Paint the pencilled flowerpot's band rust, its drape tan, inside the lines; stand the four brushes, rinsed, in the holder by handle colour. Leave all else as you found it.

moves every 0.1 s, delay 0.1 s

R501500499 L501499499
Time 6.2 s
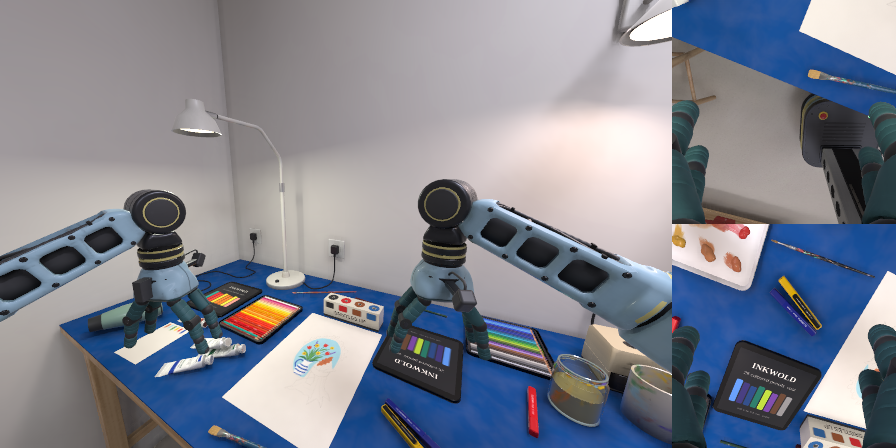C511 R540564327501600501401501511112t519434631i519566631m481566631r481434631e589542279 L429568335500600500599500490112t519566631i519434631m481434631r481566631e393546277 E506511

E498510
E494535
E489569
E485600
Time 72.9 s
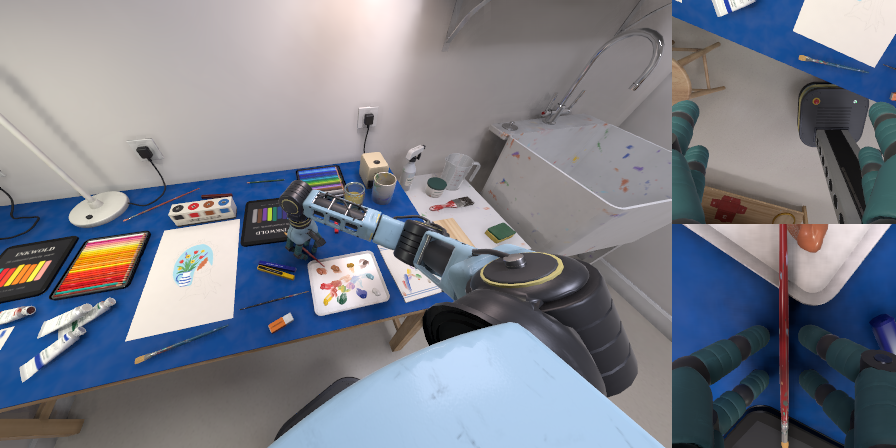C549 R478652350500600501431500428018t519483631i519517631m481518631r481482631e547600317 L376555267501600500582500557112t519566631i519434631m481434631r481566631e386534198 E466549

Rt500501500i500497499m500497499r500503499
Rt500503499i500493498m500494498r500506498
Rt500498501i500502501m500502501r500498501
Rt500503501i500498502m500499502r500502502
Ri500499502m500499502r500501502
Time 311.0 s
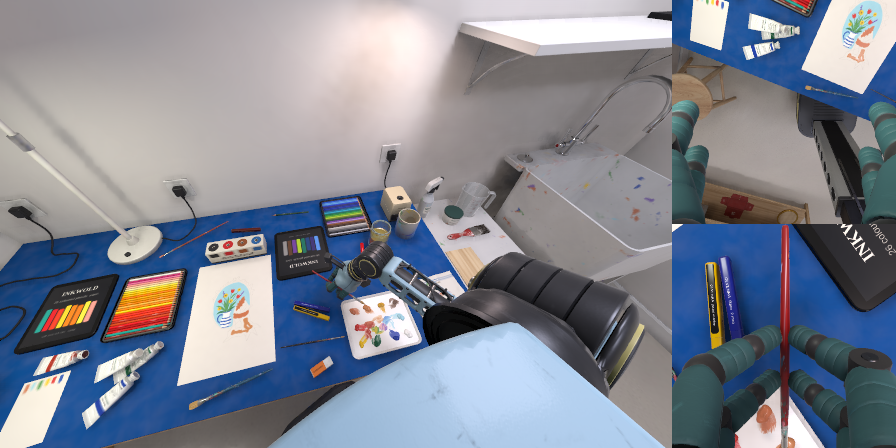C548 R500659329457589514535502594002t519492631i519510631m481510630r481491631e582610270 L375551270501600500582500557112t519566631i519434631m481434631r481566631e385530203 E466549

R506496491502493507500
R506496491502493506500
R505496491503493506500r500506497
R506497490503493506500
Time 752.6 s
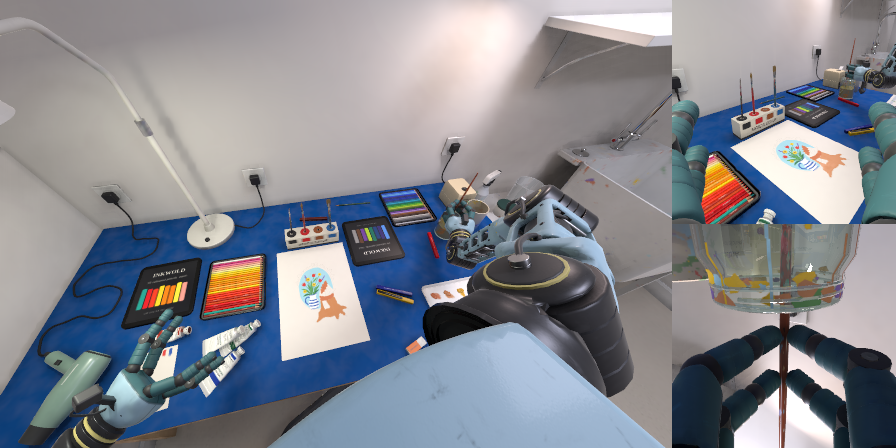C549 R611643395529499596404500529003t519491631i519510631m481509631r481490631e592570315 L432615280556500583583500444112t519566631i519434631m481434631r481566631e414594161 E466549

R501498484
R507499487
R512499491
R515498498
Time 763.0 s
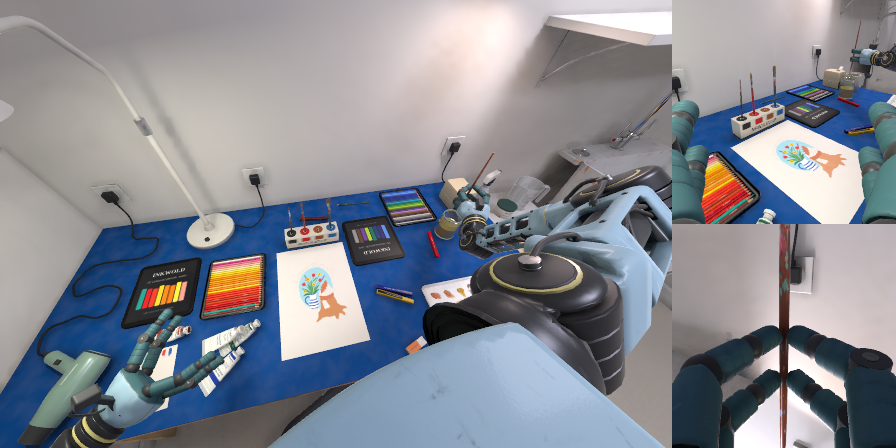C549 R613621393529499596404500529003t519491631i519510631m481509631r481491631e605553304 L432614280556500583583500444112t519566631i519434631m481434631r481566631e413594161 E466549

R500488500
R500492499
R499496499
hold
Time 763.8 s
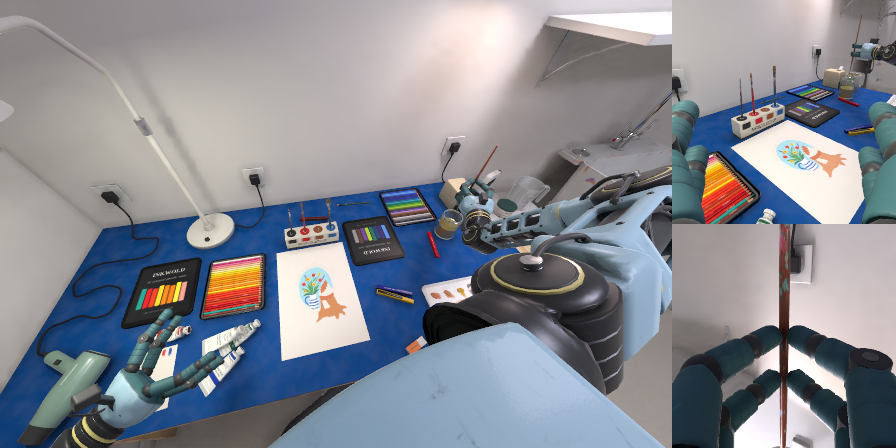C549 R612617393529499596404500529003t519491631i519510631m481509631r481491631e606551302 L432614280556500583583500444112t519566631i519434631m481434631r481566631e413594161 E466549

R500499499499500496500
R500498498498500494500
R499498499498500492500
R499497499497500490500
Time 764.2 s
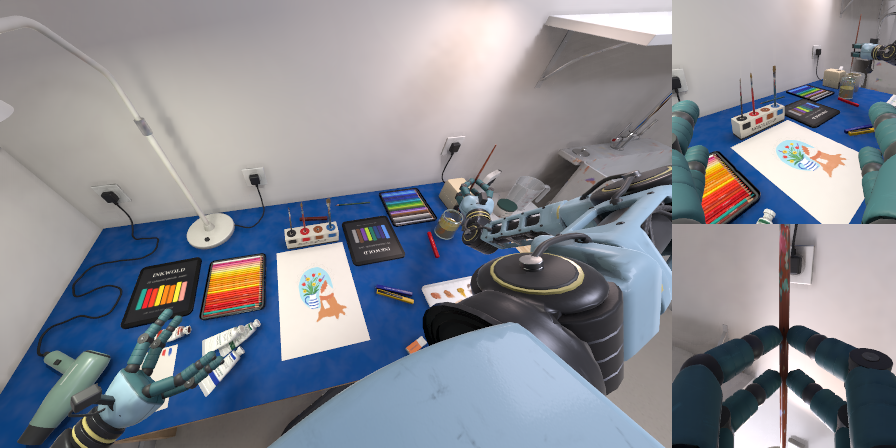C549 R612617393529499596404505529003t519491631i519510631m481509631r481491631e606551302 L432614280556500583583500444112t519566631i519434631m481434631r481566631e413594161 E466549

R498498499497499489500
R498497498497499489500
R497498498497499489500
R497497498497499489500
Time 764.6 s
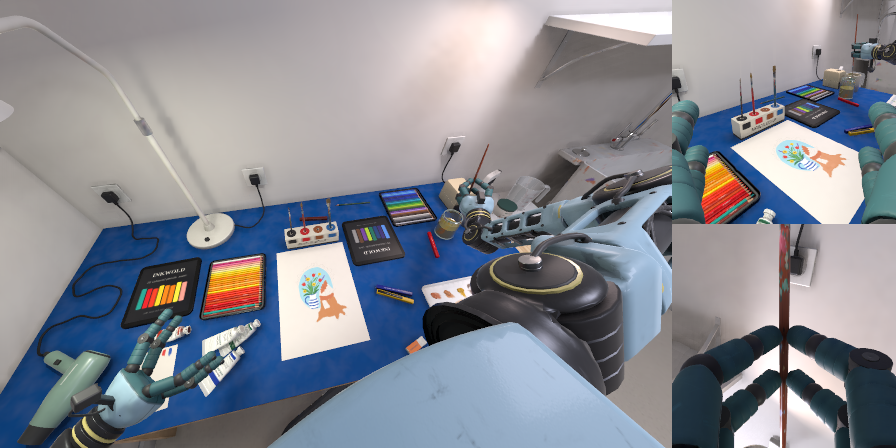C549 R612616393528499596406518528003t519491631i519510631m481509631r481491631e606551302 L432614280556500583583500444112t519566631i519434631m481434631r481566631e413594161 E466549

R497498498497499489500
R497497497497500489500
R496497497498500489500
R496497497498500489500
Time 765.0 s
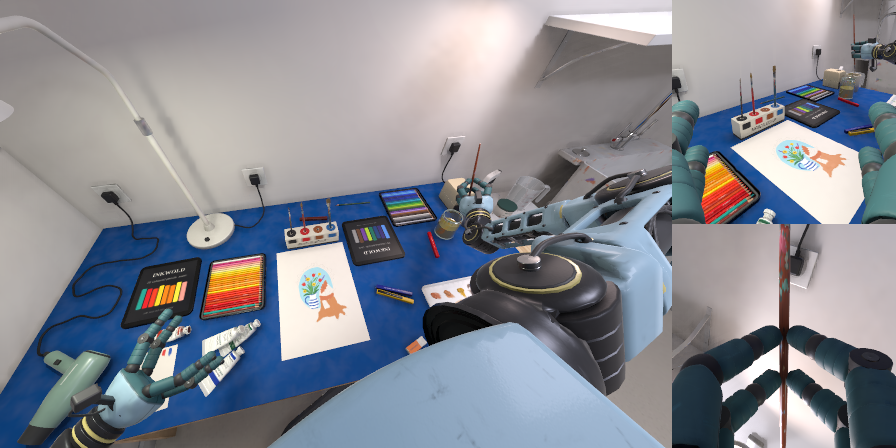C549 R611616392527499596409531526003t519491631i519510631m481509631r481491631e606550301 L432614280556500583583500444112t519566631i519434631m481434631r481566631e413594161 E466549

R495497497497499489500
R495497497497499489500
R494497497497499489500
R494497497497499489500
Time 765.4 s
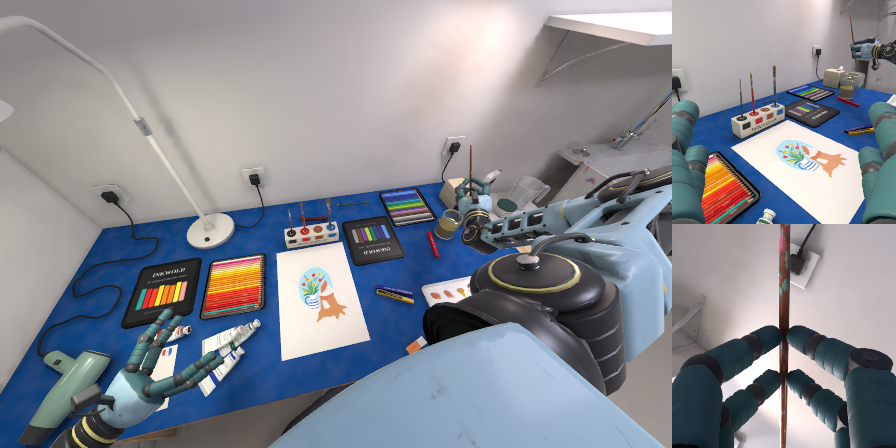C549 R609615392527499596413543524003t519491631i519510631m481509631r481491631e606549301 L432614280556500583583500444112t519566631i519434631m481434631r481566631e413594161 E466549

R494498497497499489500
R494498497497499490500
R493499497498499490500
R493499497498499489500
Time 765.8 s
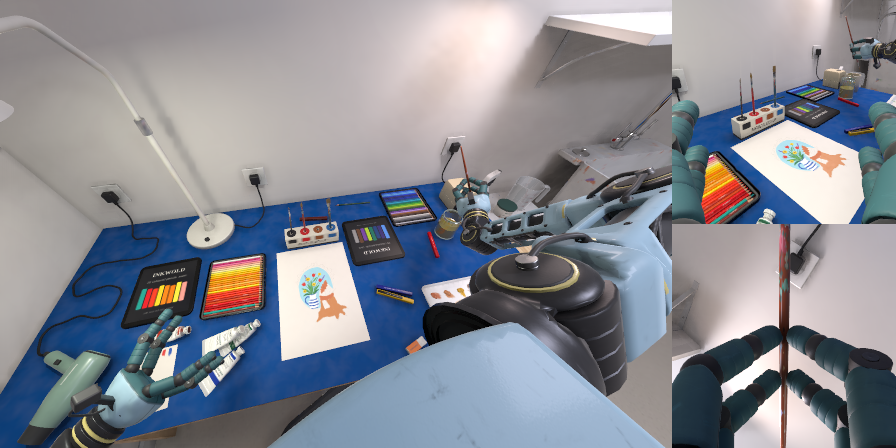C549 R608615391525499597419554522003t519491631i519510631m481509631r481491631e607549301 L432614280556500583583500444112t519566631i519434631m481434631r481566631e413594161 E466549

R492499497498499489500
R493499497497499489500
R493499496497499489500
R493499496497499489500
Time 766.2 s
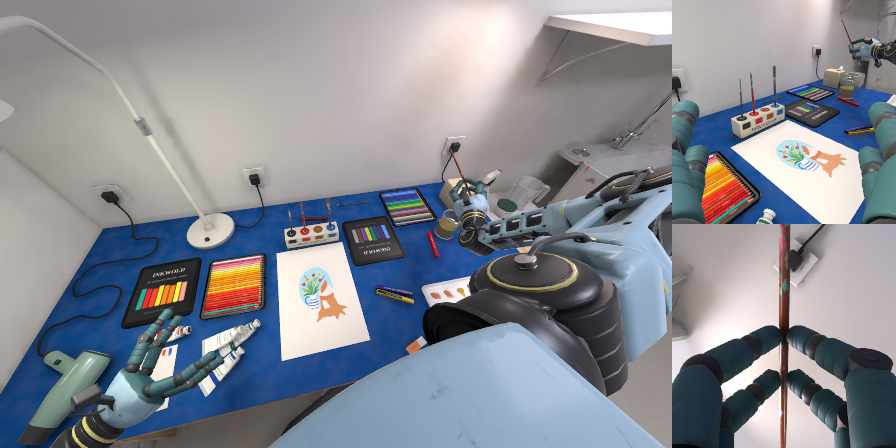C549 R605615390524499597426565519003t519491631i519510631m481509631r481491631e606549301 L432614280556500583583500444112t519566631i519434631m481434631r481566631e413594161 E466549

R491499496498499489500
R490499496498499489500
R490499496498499489500
R491499496498499489500
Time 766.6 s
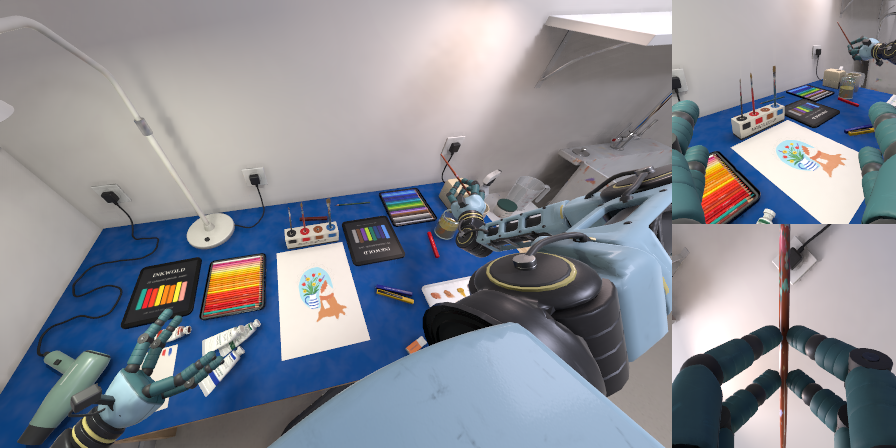C549 R602615389523499597435575516003t519491631i519510631m481509631r481491631e606549301 L432614280556500583583500444112t519566631i519434631m481434631r481566631e413594161 E466549

R491498497498499489500
R491498497498499489500
R490498496498499489500
R489498495497498489500
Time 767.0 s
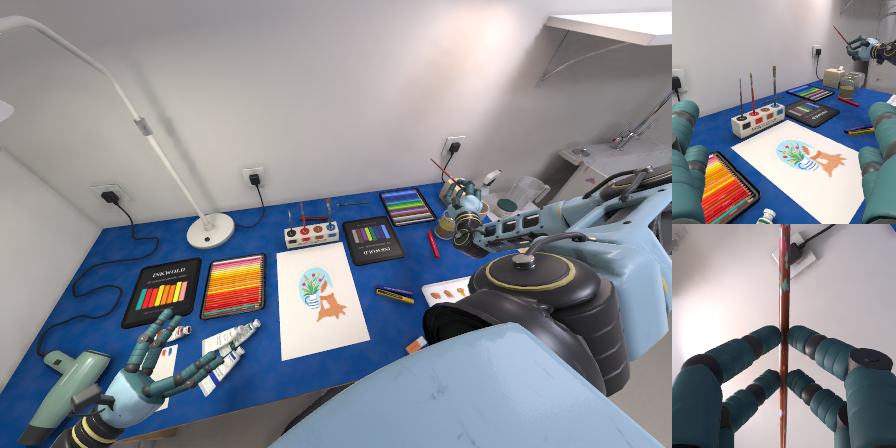C549 R599614389522499598445583513003t519491631i519510631m481509631r481491631e606549301 L432614280556500583583500444112t519566631i519434631m481434631r481566631e413594161 E466549

R489498495497498489500
R489498495498498489500
R489499495498499489500
R489499495498499489500
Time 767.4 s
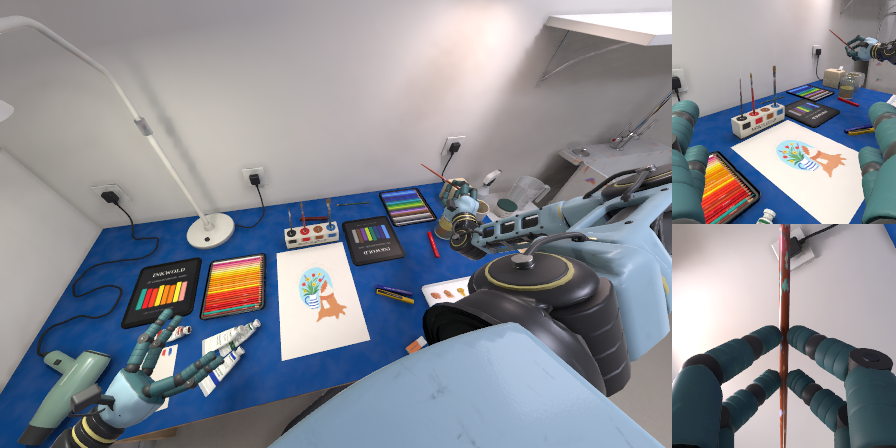C549 R596614387520499598456589510003t519491631i519510631m481509631r481491631e606548301 L432614280556500583583500444112t519566631i519434631m481434631r481566631e413594161 E466549

R488499496498499489500
R488498496498499489500
R488499496498498489500
R488499495498498489500
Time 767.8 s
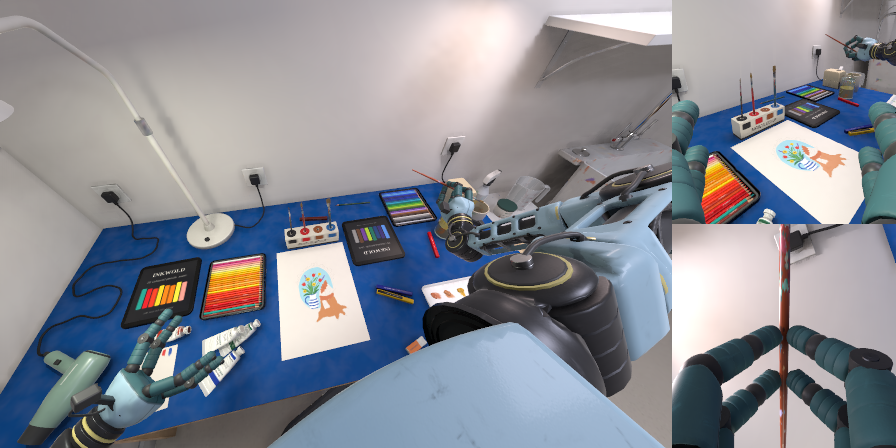C549 R592614386519499598468594507003t519491631i519510631m481509631r481491631e606549302 L432614280556500583583500444112t519566631i519434631m481434631r481566631e413594161 E466549

R488500495499498489500
R488500495499499489500
R488500495499499489500
R487499495498499489500
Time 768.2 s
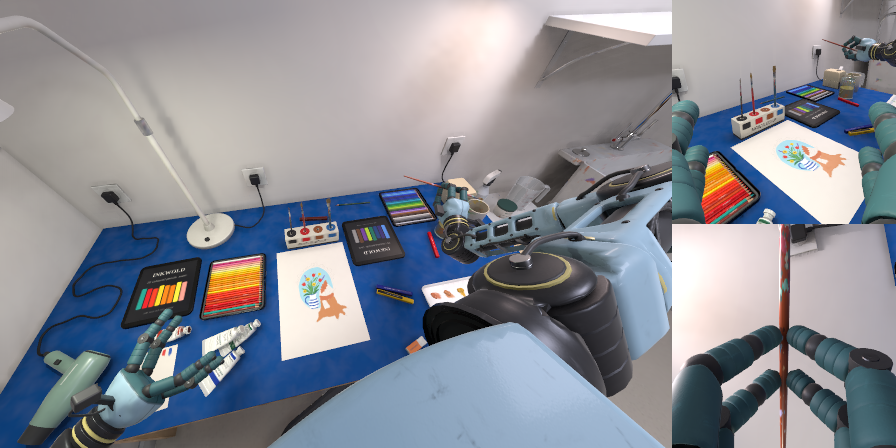C549 R588614385517499599480598504003t519491631i519510631m481509631r481491631e606549302 L432614280556500583583500444112t519566631i519434631m481434631r481566631e413594161 E466549

R487498495498499489500
R486497495498498489500
R486498495498498489500
R486499495499498489500
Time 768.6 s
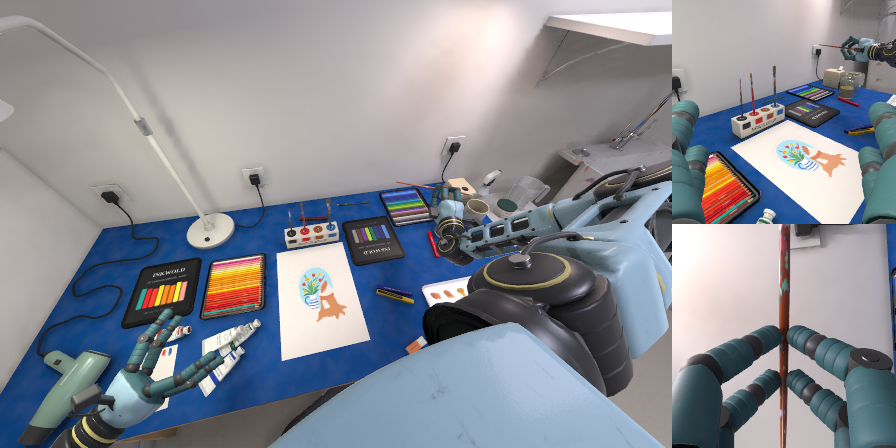C549 R583614384515499599493600502003t519491631i519510631m481509631r481491631e606549303 L432614280556500583583500444112t519566631i519434631m481434631r481566631e413594161 E466549

R486500495499499489500
R485500495499499489500i500494498m500496499
R485499495499498489500
R486499496499498489500
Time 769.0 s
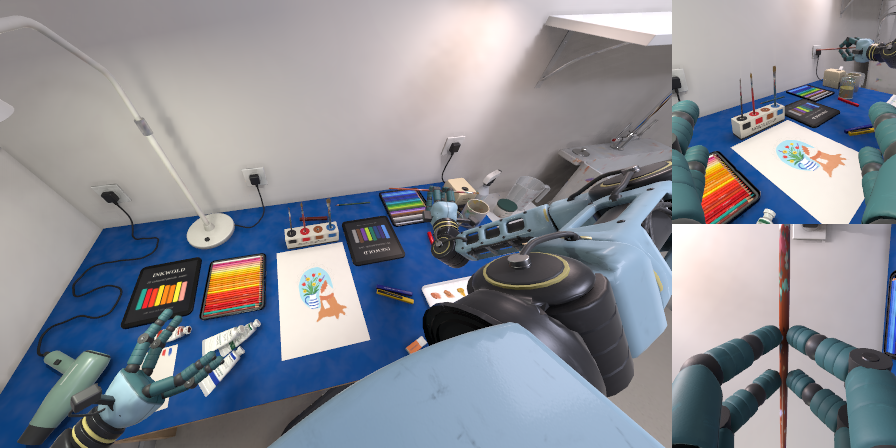C549 R578614382514499599506600500003t519491631i519510631m481509631r481491631e605551304 L432614280556500583583500444112t519566631i519434631m481434631r481566631e413594161 E466549

R486499495499498489500
R485499495498499489500
R484499495498499489500
R484499495499498489500i500494497m500494498r500505498
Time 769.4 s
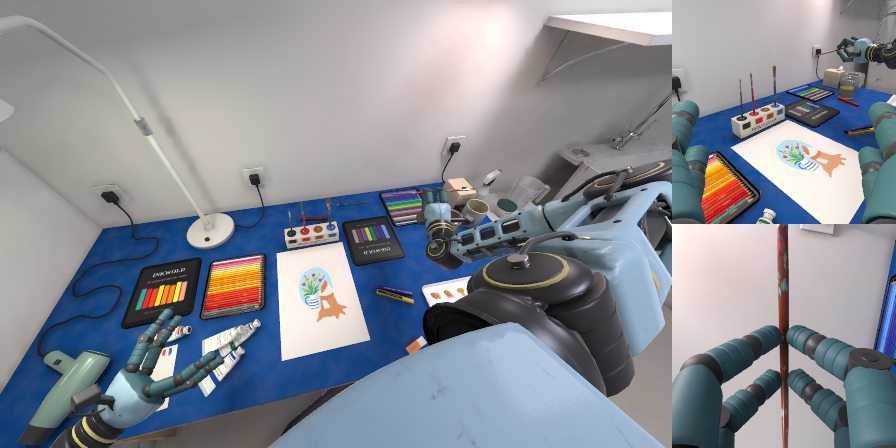C549 R573613381512500599519598498002t519491631i519510631m481510631r481491631e604551305 L432614280556500583583500444112t519566631i519434631m481434631r481566631e413594161 E466549

R485499495499498489500
R486498495499498490500
R490498497499499493500
hold
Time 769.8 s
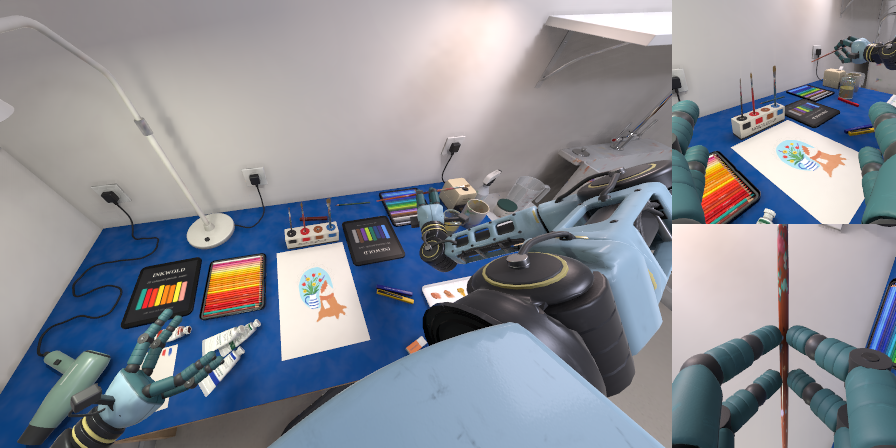C549 R568613380510500600531595497002t519491631i519509630m481510631r481491631e604552306 L432614280556500583583500444112t519566631i519434631m481434631r481566631e413594161 E466549

hold
hold
hold
R494500497500499496500
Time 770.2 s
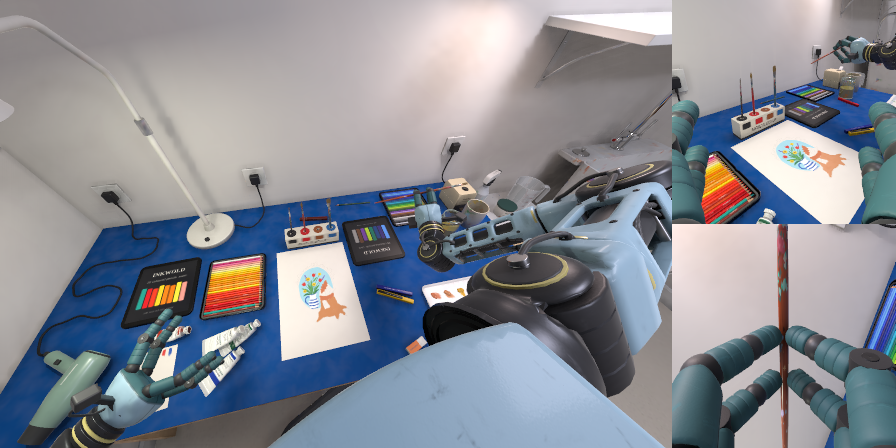C549 R567613380509500600533594497002t519491631i519509630m481510632r481491631e604553306 L432614280556500583583500444112t519566631i519434631m481434631r481566631e413594161 E466549

R489500495500499493500
R484500494499499490500
R484500494499499489500t500503499i500497499m500494497r500506498
R484499494499498489500
